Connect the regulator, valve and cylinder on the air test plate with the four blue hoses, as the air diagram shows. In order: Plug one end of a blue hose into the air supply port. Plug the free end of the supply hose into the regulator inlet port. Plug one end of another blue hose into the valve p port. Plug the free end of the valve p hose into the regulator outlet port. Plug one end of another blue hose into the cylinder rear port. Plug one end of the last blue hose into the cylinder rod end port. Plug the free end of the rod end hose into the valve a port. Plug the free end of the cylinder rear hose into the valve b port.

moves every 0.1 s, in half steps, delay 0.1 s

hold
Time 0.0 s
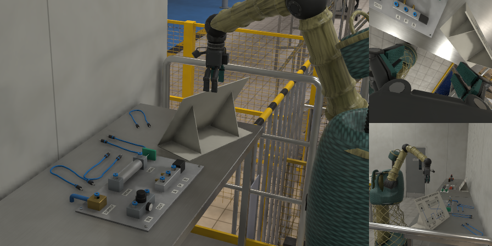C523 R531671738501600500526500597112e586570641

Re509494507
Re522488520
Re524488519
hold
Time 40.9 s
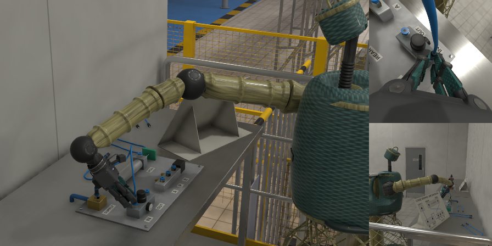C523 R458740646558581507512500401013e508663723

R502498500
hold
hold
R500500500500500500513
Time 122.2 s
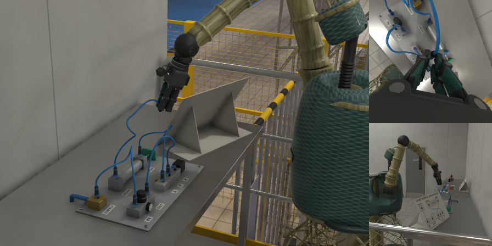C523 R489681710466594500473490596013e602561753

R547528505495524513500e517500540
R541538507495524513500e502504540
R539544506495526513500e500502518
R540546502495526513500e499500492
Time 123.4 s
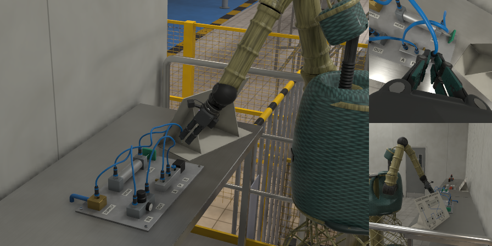C523 R506716712447582524537496593013e587566726

R466570504499524506500e398548489
R474550499498514504500e435536475
R488522497e470518483
R496504500500502502500e491506495
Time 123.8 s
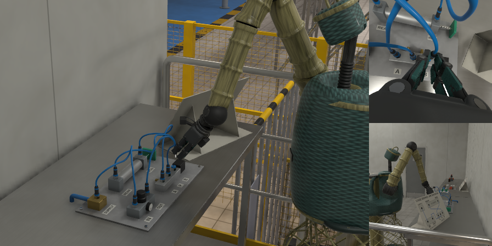C523 R500730713449580531551499586013e572574723

hold
hold
R502500498
hold
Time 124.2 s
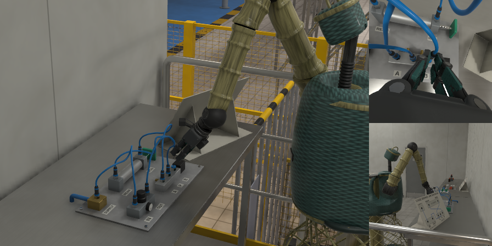C523 R500730713448580532551499586013e571574724

hold
hold
R500516504500500504500e474512517
R501532506503500506500e449526532
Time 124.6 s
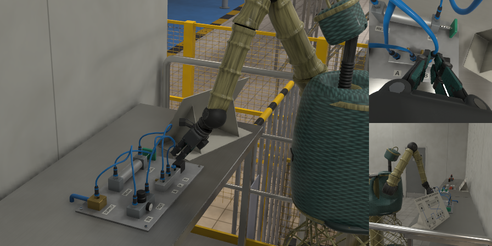C523 R500730713448579532551499586013e569575725

R498534504e452528521
R498528502500500502500
R502520498
R502514498
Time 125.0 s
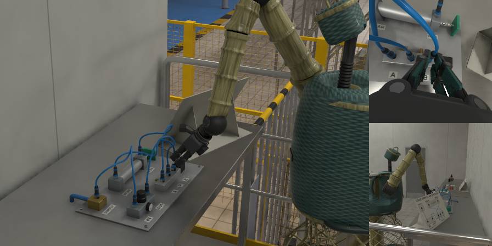C523 R500737714446578532551500586013e561580727

R500512500
R498510500
hold
hold
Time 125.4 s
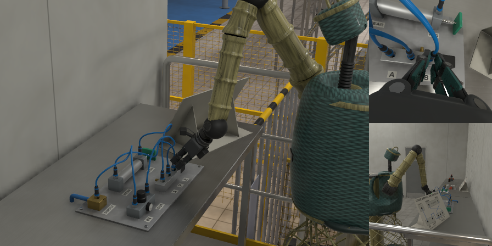C523 R500739714446578532551500586013e560581727

hold
R500508502
R500512502498500498500
R500516502
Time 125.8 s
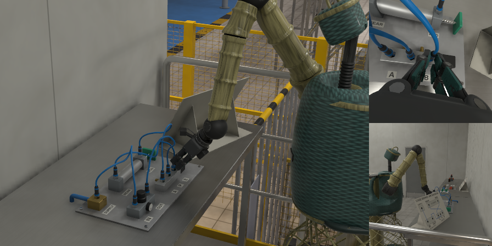C523 R500739714446578532551500586013e559582727

R500516502
R500518502500500496500
R500522502
R500524502
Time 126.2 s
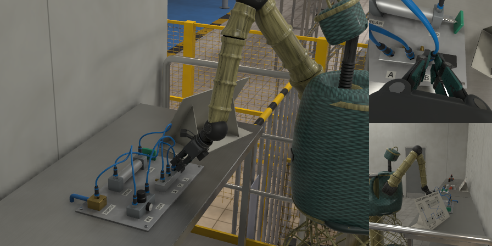C523 R500741714445577532551500586013e557583727

R500520502498502496500
hold
hold
R502512502
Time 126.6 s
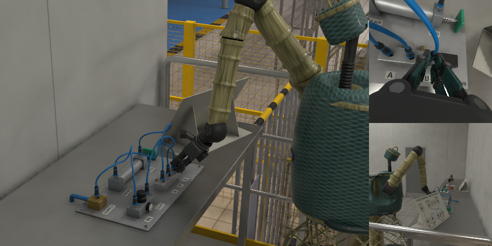C523 R500742714445577532551500586013e556584726

R502504502
R502502502
R502498502
hold
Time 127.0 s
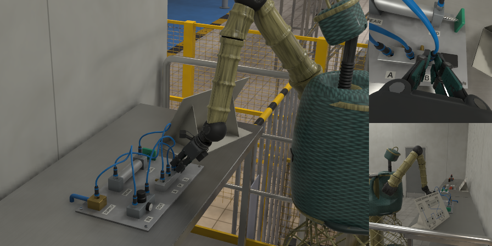C523 R500741714447578532551500586013e557583727

hold
R502498502500500500513
hold
hold
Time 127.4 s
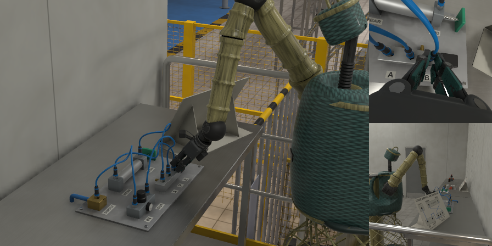C523 R500741714447579531551500586022e557583728

hold
hold
hold
R513484490
R526468481
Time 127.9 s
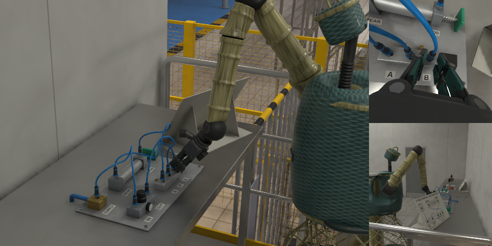C523 R501740714447579531551500586026e559582727

R540452465500500498500
R549444450498500496500
R552444440495500491500
R551450432492500487511
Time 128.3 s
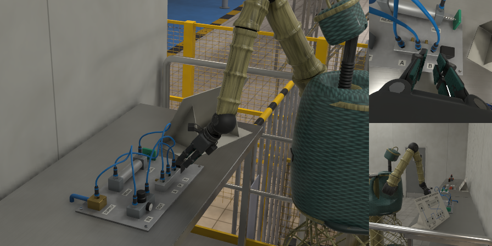C523 R510729704449581530551500586026e573573726

R550456426490500483500e531480541
R550460422490500481518e510490553
R547466418490500481500e495498549
R545470418490500481513e486504536
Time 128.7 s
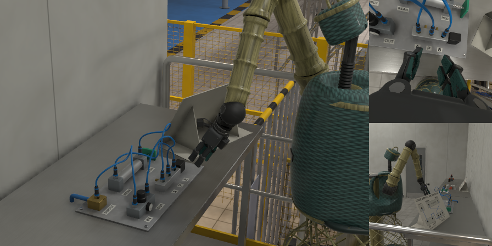C523 R521720688459588525551500586048e577570734

R540476425490500485500e484506522
R533484438493500489500e485506510
R518492464
hold
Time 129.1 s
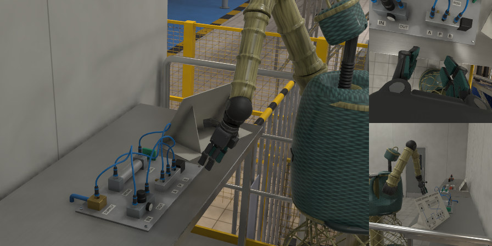C523 R528716675466592521552500586060e575571736

R500500498
hold
hold
hold
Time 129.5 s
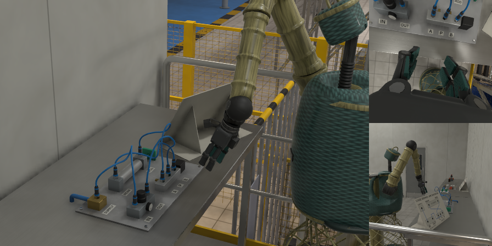C523 R528716675467592520551500586060e575571736

hold
hold
hold
hold
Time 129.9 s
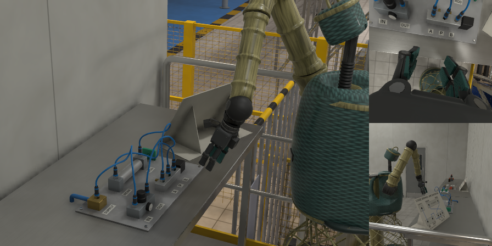C523 R528716675467592520551500586060e575571736

hold
hold
hold
hold
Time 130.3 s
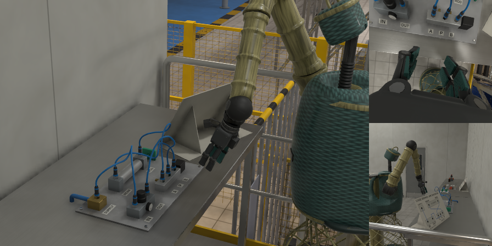C523 R528716675467592520551500586060e575571736

done
